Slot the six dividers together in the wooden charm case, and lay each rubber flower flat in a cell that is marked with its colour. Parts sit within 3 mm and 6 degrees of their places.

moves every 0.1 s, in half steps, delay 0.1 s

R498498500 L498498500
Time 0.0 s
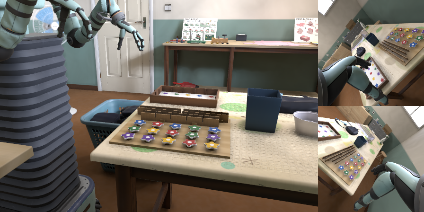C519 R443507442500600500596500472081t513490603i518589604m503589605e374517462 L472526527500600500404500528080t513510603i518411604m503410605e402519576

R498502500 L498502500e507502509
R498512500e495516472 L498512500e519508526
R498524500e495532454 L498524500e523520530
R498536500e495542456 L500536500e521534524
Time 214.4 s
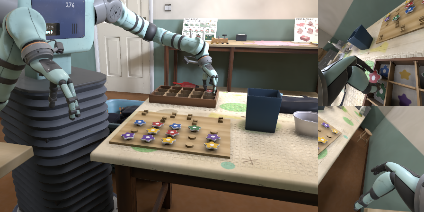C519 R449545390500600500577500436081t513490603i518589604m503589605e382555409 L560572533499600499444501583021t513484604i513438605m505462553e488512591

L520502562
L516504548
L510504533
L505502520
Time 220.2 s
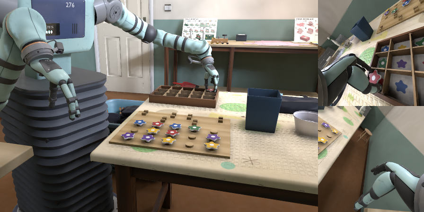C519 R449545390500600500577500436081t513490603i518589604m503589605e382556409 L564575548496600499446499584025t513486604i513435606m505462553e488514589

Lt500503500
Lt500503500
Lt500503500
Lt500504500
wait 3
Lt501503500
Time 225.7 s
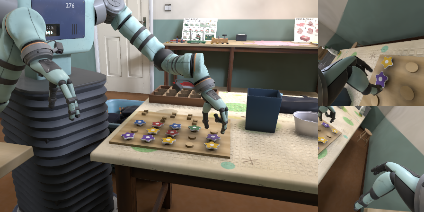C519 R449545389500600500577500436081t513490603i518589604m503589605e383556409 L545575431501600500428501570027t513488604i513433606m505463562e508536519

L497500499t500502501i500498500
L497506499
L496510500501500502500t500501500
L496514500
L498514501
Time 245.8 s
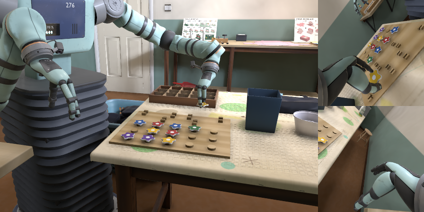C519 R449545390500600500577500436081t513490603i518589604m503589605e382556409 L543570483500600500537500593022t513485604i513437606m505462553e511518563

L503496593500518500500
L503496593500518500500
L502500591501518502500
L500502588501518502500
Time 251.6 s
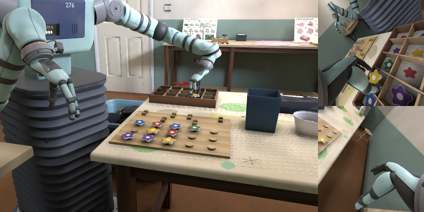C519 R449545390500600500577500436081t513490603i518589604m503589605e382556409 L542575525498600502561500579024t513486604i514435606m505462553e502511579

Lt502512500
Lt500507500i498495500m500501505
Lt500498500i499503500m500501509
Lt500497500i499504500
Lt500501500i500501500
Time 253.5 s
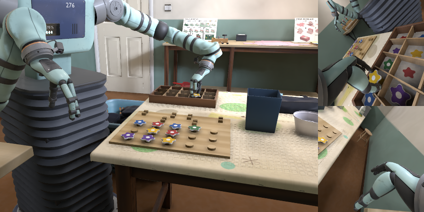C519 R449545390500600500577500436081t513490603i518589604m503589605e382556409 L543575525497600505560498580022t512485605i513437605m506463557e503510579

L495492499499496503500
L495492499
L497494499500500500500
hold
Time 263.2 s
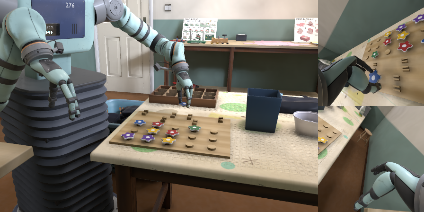C519 R449545390500600500577500436081t513490603i518589604m503589605e383556409 L528571484500600500453500588021t512484604i513438605m506463553e498520577

L526494582502496499500
L527496584500496500500
L528498585500496500500e476444543
L529498587502496499500
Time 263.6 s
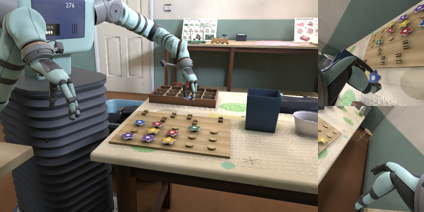C519 R449545390500600500577500436081t513490603i518589604m503589605e383556409 L534570502500600500450500587021t512484604i513438605m506463553e493507589

L529498587502496499500
L527498588500496500500e478448526
L526498589500496500500
L527498588502496499500e476474518
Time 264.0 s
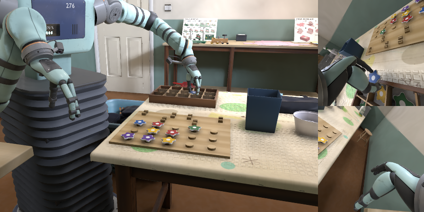C519 R449545390500600500577500436081t513490603i518589604m503589605e383556409 L541570522500600499448500585021t512484604i513438605m506463553e488495595

L528496585
L525498580502498499500
L521500573502496499500
L518502563
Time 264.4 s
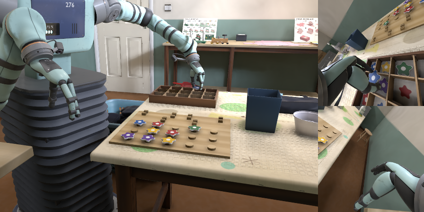C519 R449545390500600500577500436081t513490603i518589604m503589605e382556409 L547570540500600500446500584021t512484604i513438605m506463553e481496599

L515504551502498499500
L511504535
L504502523
L500498512
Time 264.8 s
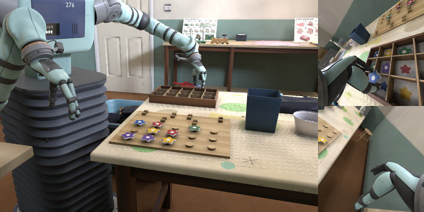C519 R449545390500600500577500436081t513490603i518589604m503589605e382555409 L551572550500600500445500583021t512484604i513438605m506463553e479499599

L498498504
L498498501500498500500
hold
L497496499
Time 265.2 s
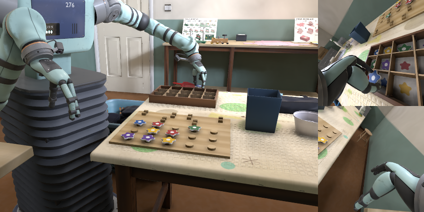C519 R449545390500600500577500436081t513490603i518589604m503589605e382555409 L551572551500600500444500583021t512484604i513438605m506463553e479500599

hold
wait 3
L497494499
hold
L497496499
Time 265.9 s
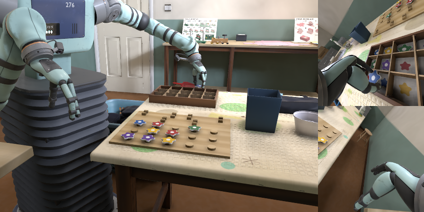C519 R449545390500600500577500436081t513490603i518589604m503589605e382555409 L551572551500600500444500583021t512484604i513438605m506463553e479499599

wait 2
L497500499499498503500
L497504502499496505500
L495504503497496506500
L495504503496496505500
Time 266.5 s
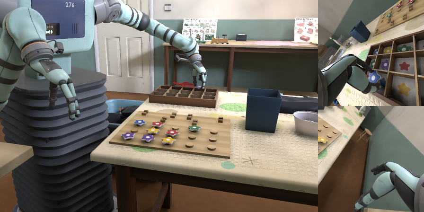C519 R449545390500600500577500436081t513490603i518589604m503589605e382555409 L550573551496600499442499582021t512484604i513438605m506463553e479500599

L497506502
L497508499
L497504499500500500500
hold
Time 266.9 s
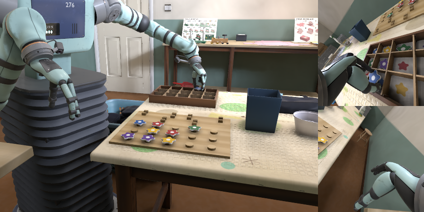C519 R449545390500600500577500436081t513490603i518589604m503589605e382555409 L550575551496600498441499581021t512484604i513438605m506463553e479502599

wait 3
Lt501496500i500504500
Lt500501500i500501500
Li500499500
Lt500501500i500498500
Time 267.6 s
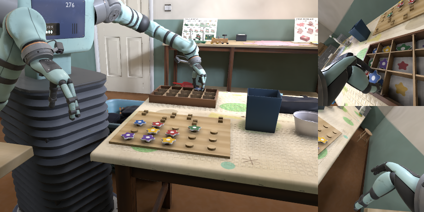C519 R449545390500600500577500436081t513490603i518589604m503589605e382555409 L550575551495600498441499581023t512485605i513437605m506463553e479502599

Lt500502500i500498500
Lt500503500i500497500
Li500498500
Lt500504500i500499500
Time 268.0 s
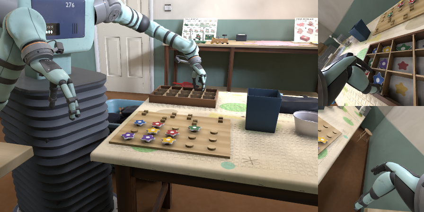C519 R449545390500600500577500436081t513490603i518589604m503589605e382555409 L550575551495600498441499581025t512486605i513434605m506463553e479502599

hold
Lt500504500
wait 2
Lt500504500
hold
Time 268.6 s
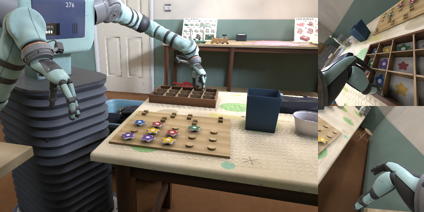C519 R449545390500600500577500436081t513490603i518589604m503589605e382556409 L550575551495600498441499581027t512488604i513433605m506463553e479502599

Lt501504500
hold
hold
hold
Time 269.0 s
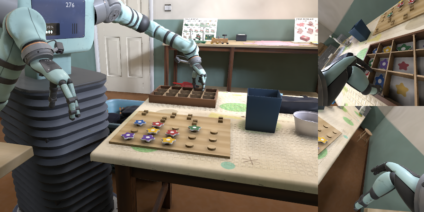C519 R449545390500600500577500436081t513490603i518589604m503589605e382556409 L550575551495600498441499581028t512489604i513433605m506463553e479502599

hold
hold
L497490499
L497482499
L496476493t501500500m500501503
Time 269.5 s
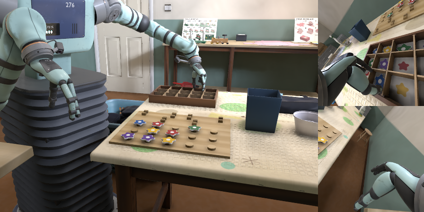C519 R449545390500600500577500436081t513490603i518589604m503589605e382556409 L550574551495600498441499581030t513490604i513433605m506463553e479501599

L494476485t500498500m500500505
L489484472500498500500m500501506
L484490456500496500500m500500505
L479492443500496500500m500500504
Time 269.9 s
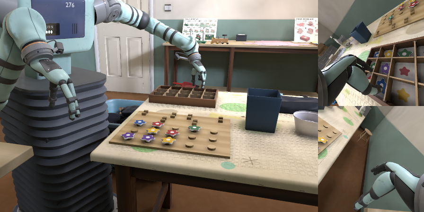C519 R449545390500600500577500436081t513490603i518589604m503589605e382555409 L549571547495600498440499580028t513489604i513433605m506464559e481496599

L477494435500496500500t500499500
L473494425499494498500
L471492417499494498500
L468494417500494500500e525520483
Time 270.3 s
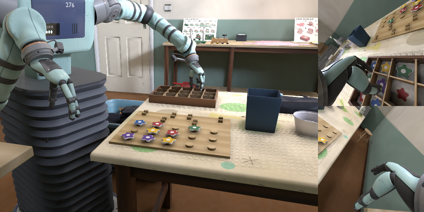C519 R449545390500600500577500436081t513490603i518589604m503589605e382555409 L544571532496600498437499578027t513489604i513433605m506463562e488489596

Re503502501 L470496416500494500500
L472496415499494498500
L472494415499494498500
L469496414499494498500
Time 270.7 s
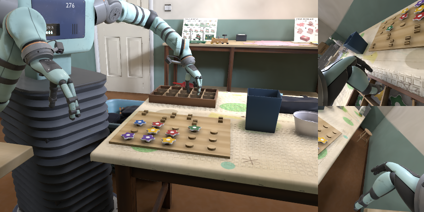C519 R449545390500600500577500436081t513490603i518589604m503589605e382556409 L538571513497600498434499575027t513489604i513433605m506463562e491503591

L469496414500494500500
L470496416500494500500
L472496419499494498500
L470496420499494498500
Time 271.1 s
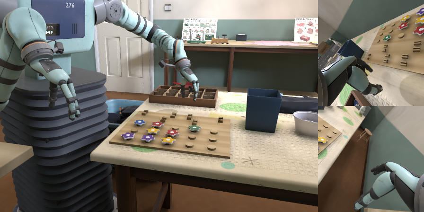C519 R449545390500600500577500436081t513490603i518589604m503589605e383556409 L532570494497600499430499572027t513489604i513433605m506463562e496519580

L469498418502494499500
L469498414502494499500
L469498414500494500500
L469496414499496498500
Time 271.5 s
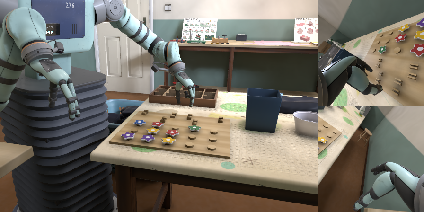C519 R449545390500600500577500436081t513490603i518589604m503589605e383556409 L525571475498600499427499568027t513489604i513433605m506463562e500533563

L467496415499496498500
L468496417500494500500
L471496417500494500500
L472500424499494498500
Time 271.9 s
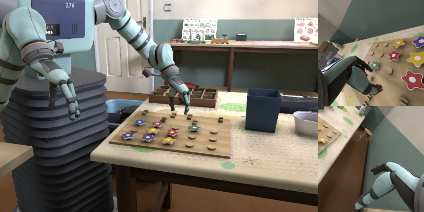C519 R449545389500600500577500436081t513490603i518589604m503589605e383556409 L519571456499600499424499565027t513489604i513433605m506463562e500542542

L475506432501494497500
L479510447
L484512461499498498500
L491508475
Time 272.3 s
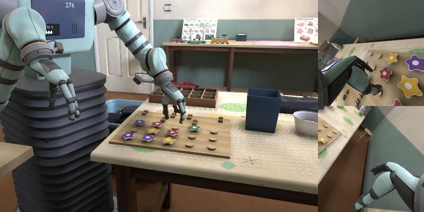C519 R449545389500600500577500436081t513490603i518589604m503589605e383556409 L514573442500600500422500562027t513489604i513433605m506463562e497546529

L493504488
L497500495
hold
hold
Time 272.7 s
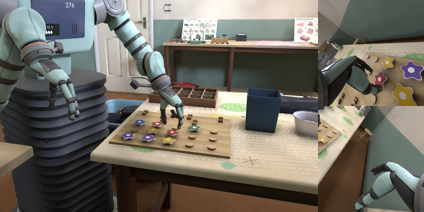C519 R449545389500600500577500436081t513490603i518589604m503589605e382556409 L513574439500600500422500562027t513489604i513433605m506463562e497547527

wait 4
L499498503
hold
hold
hold
L500502500t500502500i500498500
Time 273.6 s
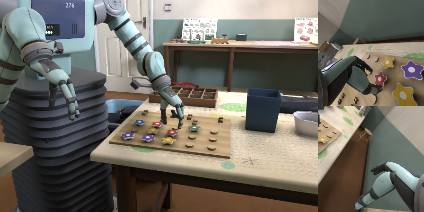C519 R449545389500600500577500436081t513490603i518589604m503589605e382556409 L513574439500600500422500562027t513489604i513433605m506463562e497547527

L500508500
L500512500i500498500
L500514500
L498514501
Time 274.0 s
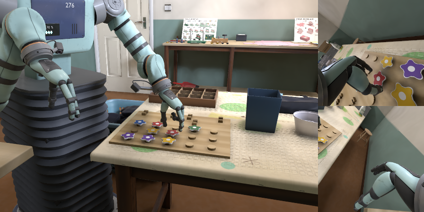C519 R449545389500600500577500436081t513490603i518589604m503589605e382556409 L514578439500600500421500562030t513490604i513431605m506463562e496547528

L498514501
L498512501
L497508499
L497504499
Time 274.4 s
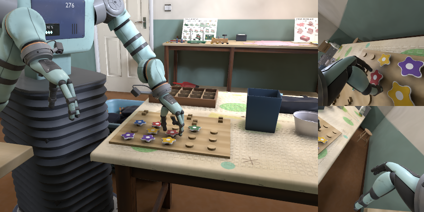C519 R449545389500600500577500436081t513490603i518589604m503589605e382556409 L514581439500600500421500562030t513490604i513431605m506463562e496547528

hold
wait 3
Lt500494500i500505500
hold
Li500505500
